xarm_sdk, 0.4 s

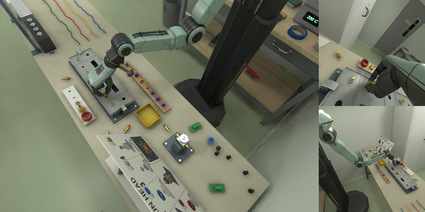R 753 50 84, 5 0 -100, 100 4 5, 0, tips 19 44 148, 22 69 149, 8 54 75, -14 51 68. Camera 744 554 799, -24 -41 -88, -90 44 4
arm.set_servo_cartesian([752.7, 49.9, 84.5, 177.0, 0.2, 92.0])
arm.set_gripper_position(0)
arm.move_thumb(19.3, 44.2, 148.3)
arm.move_index(21.6, 69.2, 149.3)
arm.move_middle(7.9, 54.0, 75.4)
arm.move_ring(-13.5, 51.3, 67.5)

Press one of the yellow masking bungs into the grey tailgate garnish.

arm.set_servo_cartesian([752.0, 49.8, 70.3, 177.0, 0.2, 92.0])
arm.move_thumb(21.5, 61.1, 141.9)
arm.move_index(23.8, 55.6, 144.4)
arm.move_middle(7.9, 54.0, 75.3)
arm.move_ring(-13.5, 51.4, 67.4)
